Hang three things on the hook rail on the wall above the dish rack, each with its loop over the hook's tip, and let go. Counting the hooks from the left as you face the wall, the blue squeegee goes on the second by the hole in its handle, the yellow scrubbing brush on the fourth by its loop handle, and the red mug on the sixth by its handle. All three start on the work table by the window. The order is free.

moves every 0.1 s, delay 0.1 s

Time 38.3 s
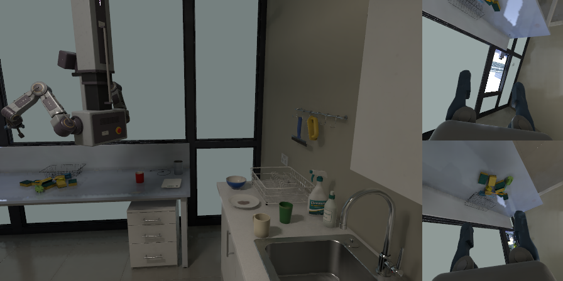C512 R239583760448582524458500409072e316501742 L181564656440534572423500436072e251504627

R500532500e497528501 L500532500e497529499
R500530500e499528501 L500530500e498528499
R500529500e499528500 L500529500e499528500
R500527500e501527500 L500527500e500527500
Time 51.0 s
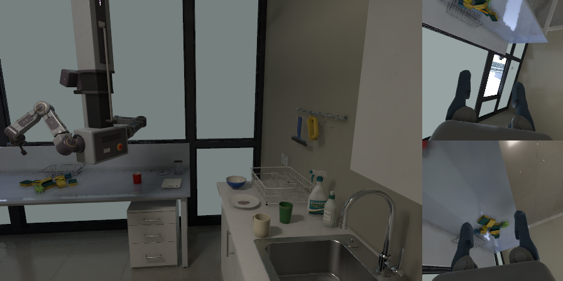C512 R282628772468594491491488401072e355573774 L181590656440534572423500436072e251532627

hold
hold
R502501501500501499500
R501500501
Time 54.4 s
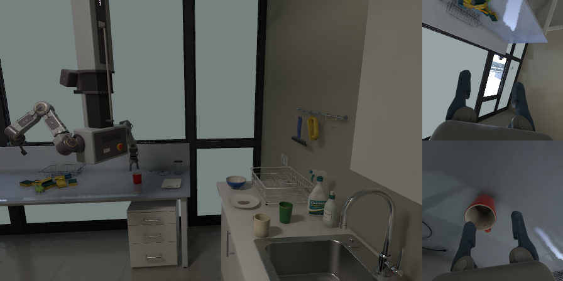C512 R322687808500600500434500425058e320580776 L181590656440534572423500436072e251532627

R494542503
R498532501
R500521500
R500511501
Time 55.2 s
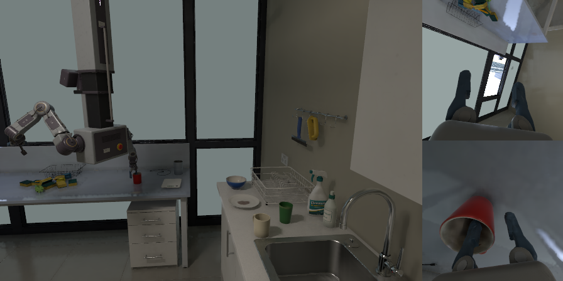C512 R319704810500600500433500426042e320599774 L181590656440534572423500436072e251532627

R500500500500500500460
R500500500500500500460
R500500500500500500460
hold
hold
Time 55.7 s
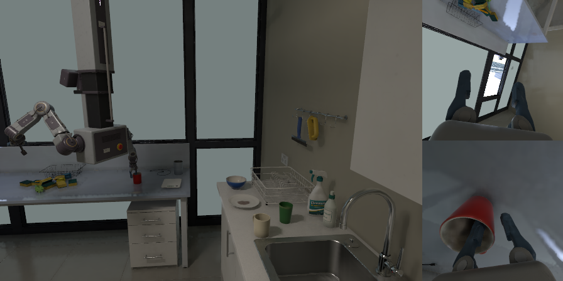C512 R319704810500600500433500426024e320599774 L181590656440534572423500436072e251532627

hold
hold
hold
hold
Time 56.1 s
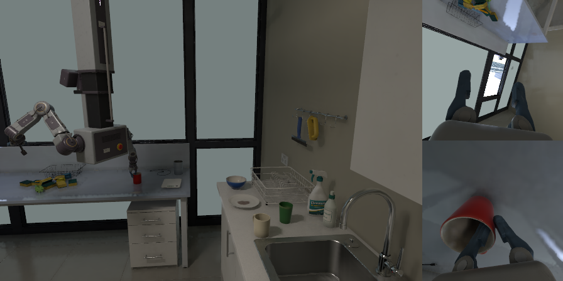C512 R319704810500600500433500426003e320599774 L181590656440534572423500436072e251532627

hold
hold
hold
R500496500
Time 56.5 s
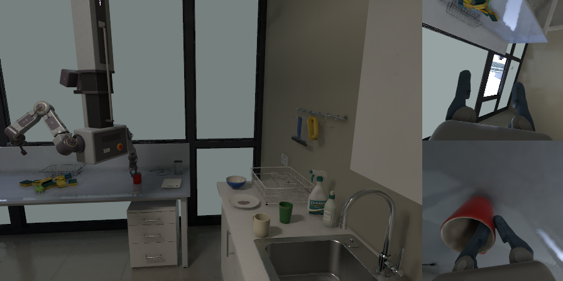C512 R319704810500600500433500426003e320599774 L181590656440534572423500436072e251532627

R500490500
R500480500
R500470501
R500467501
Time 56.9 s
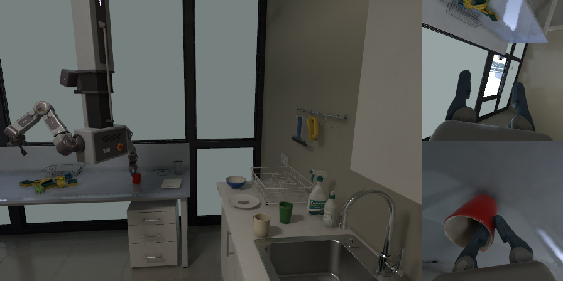C512 R319700810500600500433500426003e320595775 L181590656440534572423500436072e251532627

R500469501
R500478500
hold
R500495500
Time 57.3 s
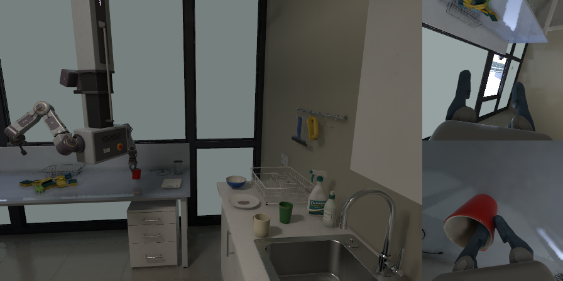C512 R319691810500600500433500426003e319585776 L181590656440534572423500436072e251532627

hold
hold
hold
R499485500
R496470497500499500500
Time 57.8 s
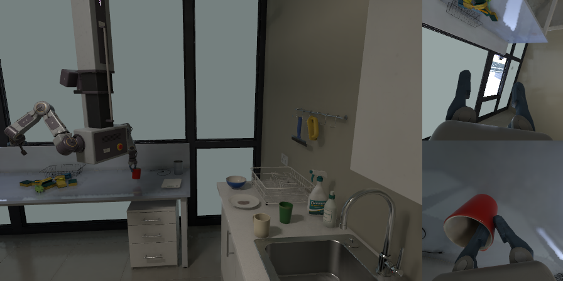C512 R319691810500600500433500426003e319584776 L181590656440534572423500436072e251532627

R488450491500495502500
R481437484499490504500
R473430477498485508500
R468429471498481510500
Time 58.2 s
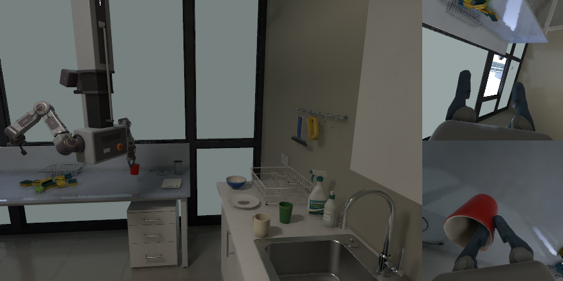C512 R316677807498600500437498422003e317570774 L181590656440534572423500436072e251532627

R463432466499479511500
R459435462499479511500
R456439460499480510500
R454441458500481510500
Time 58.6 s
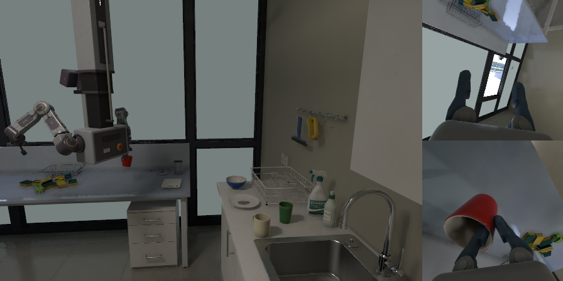C512 R304654796486599497456491410003e316548764 L181590656440534572423500436072e251532627

R452444456501482510500
R450445454501483510500
R450447454501483510500
R449448453502484510500
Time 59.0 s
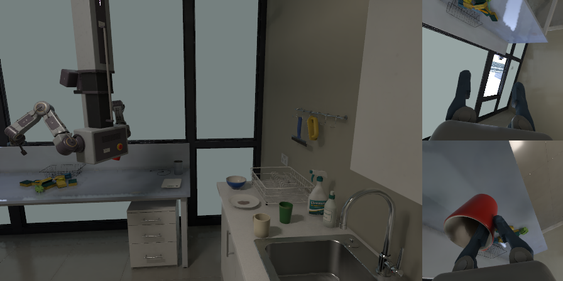C512 R288635782476597494477488403003e315533749 L181590656440534572423500436072e251532627

R448450452502484510500
R447451452503484510500
R447452451503485510500
R446453451503485510500
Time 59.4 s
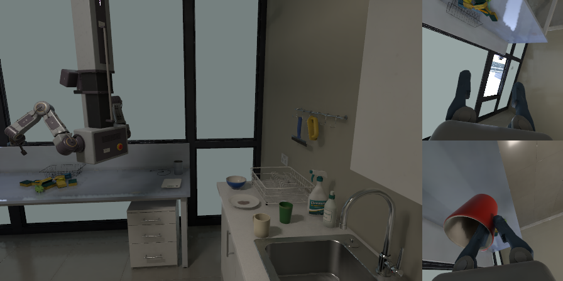C512 R271618767467594491497489401003e317525735 L181590656440534572423500436072e251532627

R446453450503486510500
R445454449504486509500 L500500500
R445455449504486510500
R444456448504486510500
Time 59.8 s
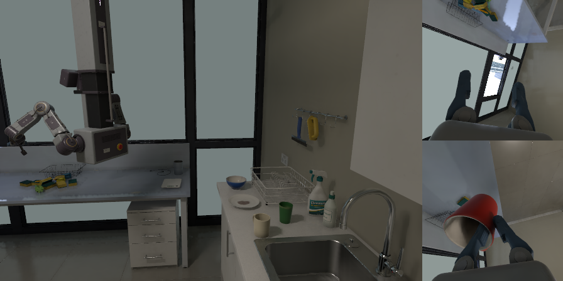C512 R253603751459591489513494401003e318522724 L181590656440534572423500436072e251532627

R444457448504487510500
R444457447505487510500
R444457447505487511500
R445459448505488511500
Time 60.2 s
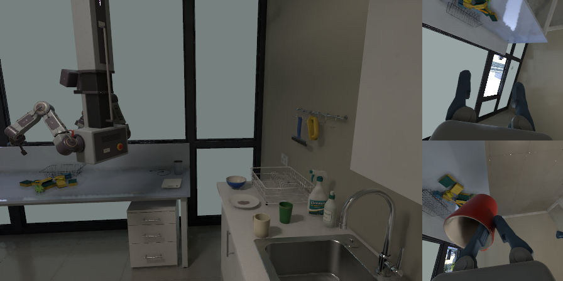C512 R234588734452587487529502404003e315522717 L181590656440534572423500436072e251532627

R452465455504490509500
R462473464503492508500
R477483477
hold
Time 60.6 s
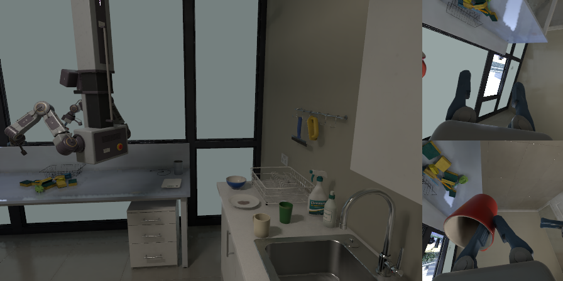C512 R218577719446583485540510409003e308524713 L181590656440534572423500436072e251532627

R496495496
R498498499500499501500
hold
hold
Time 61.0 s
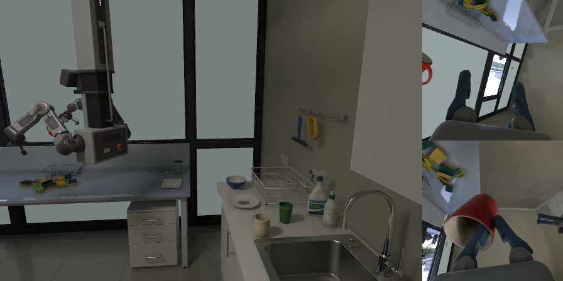C512 R215575716444581485541511410003e307525713 L181590656440534572423500436072e251532627

R500497500 L500498500
R500491500e501491500 L500492500e500492500
R500481500e501482499 L500483500e500483500
R500472500e501475500 L500474500e501475500
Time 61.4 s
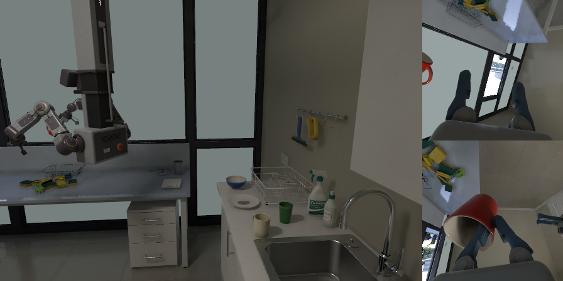C512 R215574716444581484542511410003e307524713 L181590656440534572423500436072e252531627

R500467500e502473500 L500468500e503471500
R500468500e502473500 L500468500e503471500
R500471500e501473500 L500471500e501473500
R500472500500500501500e501473500 L500473500e500474500
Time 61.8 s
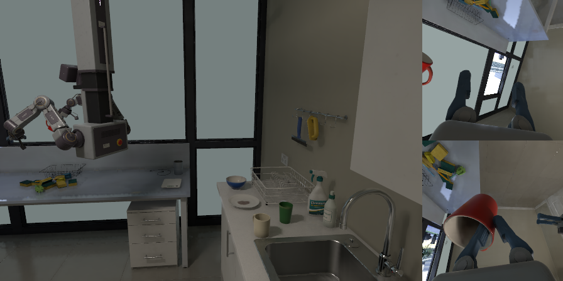C512 R215564716444581484542511410003e307516713 L181580656440534572423500436072e252522627

R500475500e500473499 L500476500e499475500
R500480500e499474498 L500481500e495477500
hold
hold
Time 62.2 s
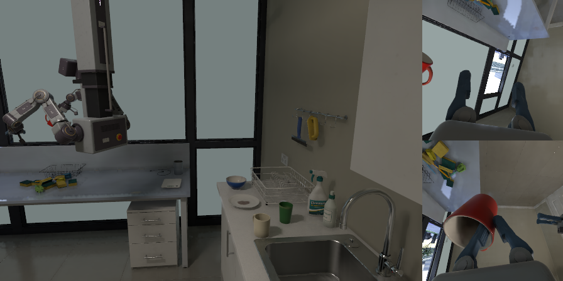C512 R215556716444581484542511410003e307507713 L181571656440534572423500436072e252514627

hold
hold
hold
B498499497
B494497490
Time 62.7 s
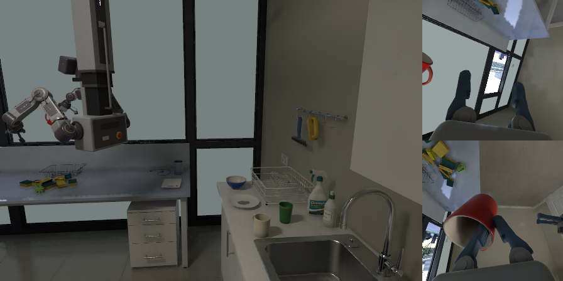C512 R215555716444581484542511410003e307505713 L181571656440534572423500436072e251512627

B489494482
L500500501 B483492473
B478490464
B474488456
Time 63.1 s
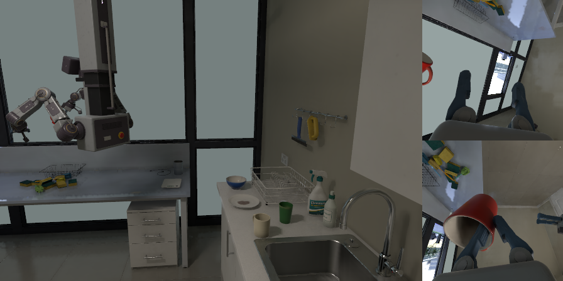C512 R223555721443581487537511408003e315505714 L186570664444534575420500440072e255512631

B469486450
B465484443
B461483437
B458482432
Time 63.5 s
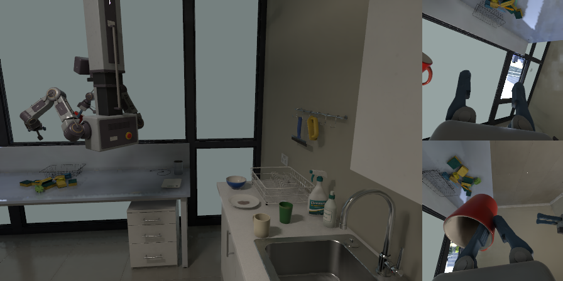C512 R249555735442581496522511403003e338505713 L203570683456534583412500453072e266512641

B456481428
R500499500 B454480424
B452480421
B450479420
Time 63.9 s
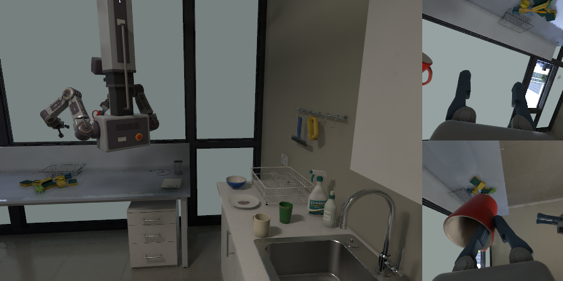C512 R289555747442581509501511401003e371505707 L233570707475534591404500474072e285512652

B450479419
B450479420
B451480421
B453480423
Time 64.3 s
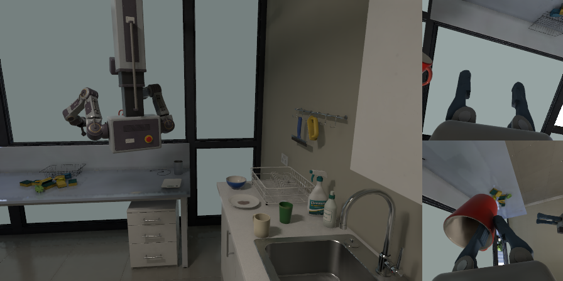C512 R336555750446581523476511404003e406505690 L272570725498534594400500498072e309512659

B455481426
B458482431
B461483436
B464484442
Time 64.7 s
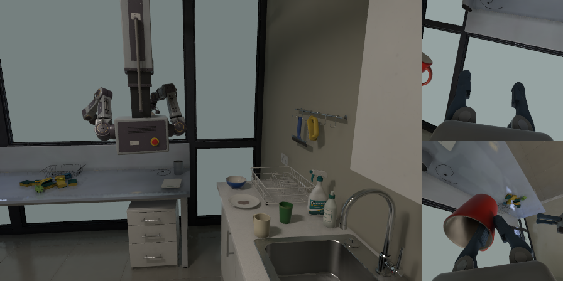C512 R378555743453581535455511412003e433505669 L310571733520534592402500521072e331512660

B468485448
B473487455
B478490462
B482492470
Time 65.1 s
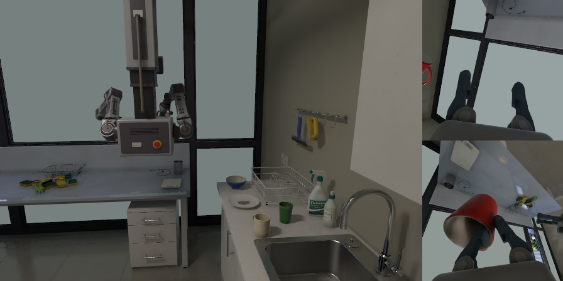C512 R407555731459581542441511420003e449505649 L338571733534534587407500537072e347512657

B487494479
B493496488
B498498495
B500496494
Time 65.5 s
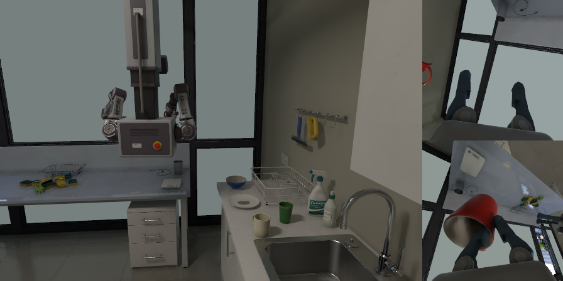C512 R418555725462581545435511424003e454505640 L350571731540534585410500543072e353512655

B501491487
B501484477
B500478468
B500472460
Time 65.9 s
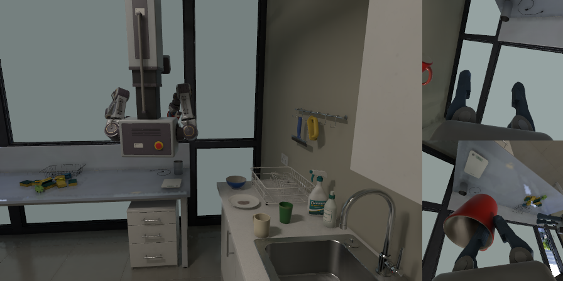C512 R427555725464581546433511427003e459505639 L359570734544534583412500547072e359512658

B500467453
B500463446
B499459439
B499455434
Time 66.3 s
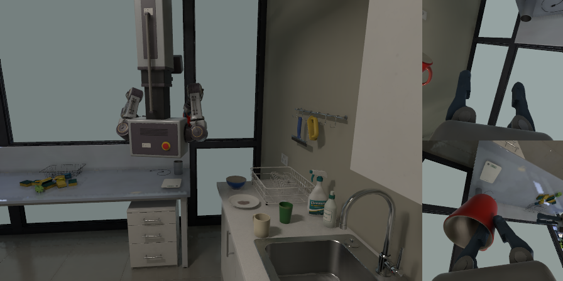C512 R458555721471581551423511437003e478505631 L391570740555534576419500559072e381512664

B499451429
B499449425
B498447423
B498446421
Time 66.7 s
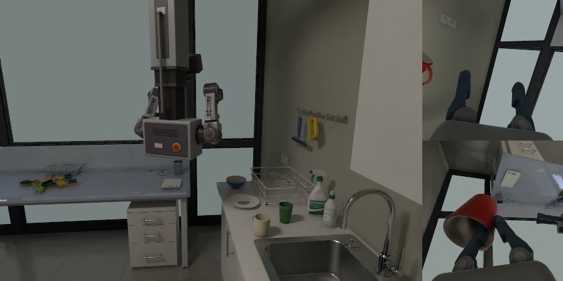C512 R503555706482581556411511455003e503505614 L442570739570534562434500575072e416512667

B498445420
B499445419
B499446420
B498447422
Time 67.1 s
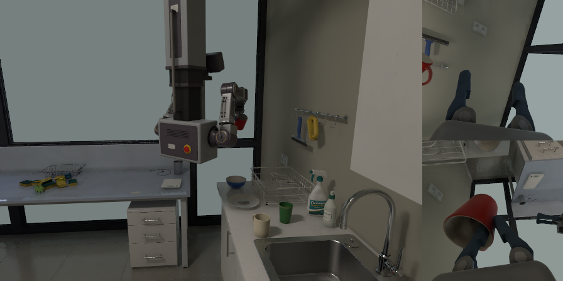C512 R549555678496581559403511479003e527505589 L498570725583534543454500589072e455512662

B498449426
B499451430
B500455434
B500459439
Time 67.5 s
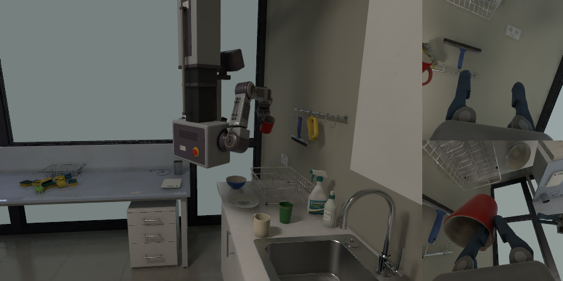C512 R585555643510581558401511501003e542505561 L546570699591534523475500597072e489512648

B499463445
B500467452
B500473460
B500478468
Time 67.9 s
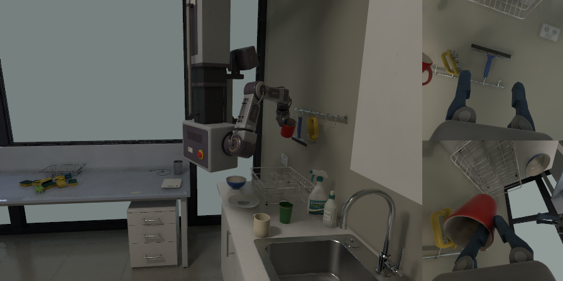C512 R605555611520581555402511518003e550505538 L577571673594534507492500600072e512512633

B500484477
B501490485
hold
hold
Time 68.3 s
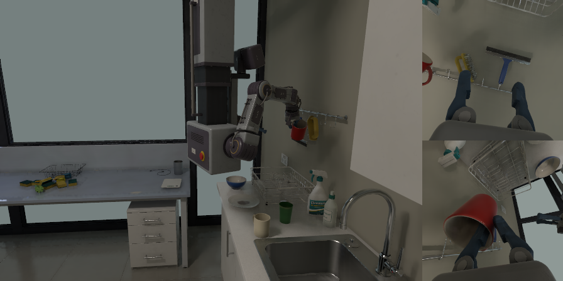C512 R613555596524581553404511526003e552505527 L589570660594534500500500600072e522512625

hold
hold
L500500500
hold
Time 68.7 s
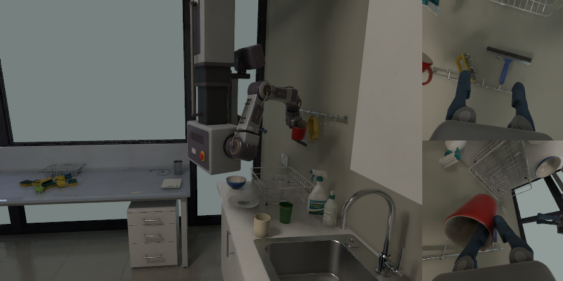C512 R613555596524581553404511526003e552505527 L589570661594534500500500600072e522512625

hold
R509499493
R518499485
R532499473502501499500
R542499465
R549499459502502499500
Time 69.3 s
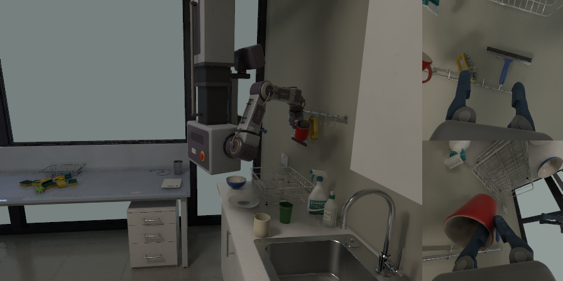C512 R618555592524581554404511526003e555505525 L589570661594534500500500600072e522512625

R551499458502502499500
R549499463
R546500470
R540501481501501499500
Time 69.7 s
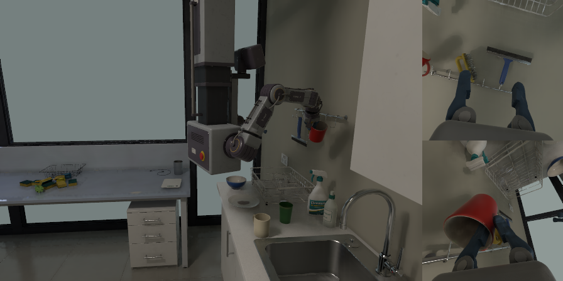C512 R634554578525579555405511528003e566508518 L589570661594534500500500600072e522512625

R534501490
R528502497502500499500
R524502499503500499500
R518505501506499498500
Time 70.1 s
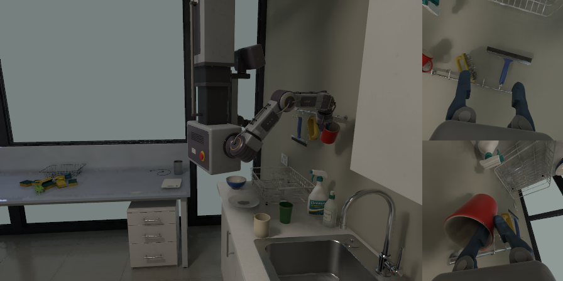C512 R646555574525579556405511528003e576515516 L589570661594534500500500600072e522512625

R512507502508499498500
R507509503510498498500
R504510503511498498500
R503510503512498498500
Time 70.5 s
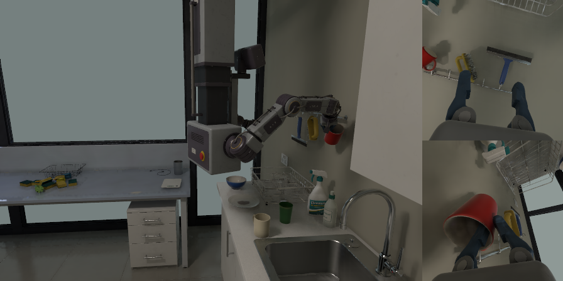C512 R651557574526574562404510528003e580519514 L589570661594534500500500600072e522512625

R502510503513498498500
R502509503513498498500
R502509504514497498500
R502509505515497498500
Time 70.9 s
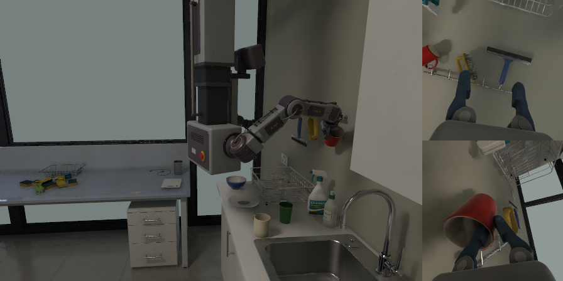C512 R652561575525564573404508526003e582521511 L589570661594534500500500600072e522512625

R501509506515498498500
R501509506516498499500
R501509505515498499500
R501508504513498499500
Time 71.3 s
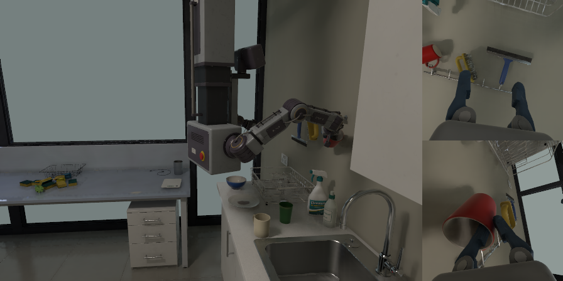C512 R653564577524550583403506525003e585525508 L589570661594534500500500600072e522512625

R501506503511499499500
hold
hold
hold
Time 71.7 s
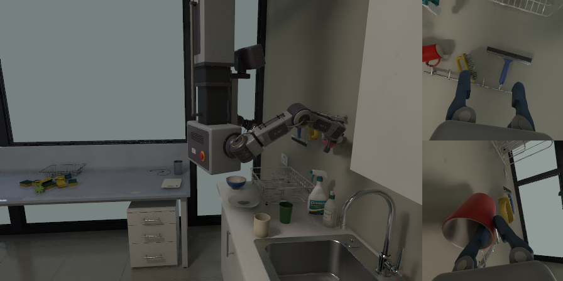C512 R653567579523538590403503524003e588529505 L589570661594534500500500600072e522512625

R500500500
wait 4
R500500501
hold
hold
R500500501500500500524
hold
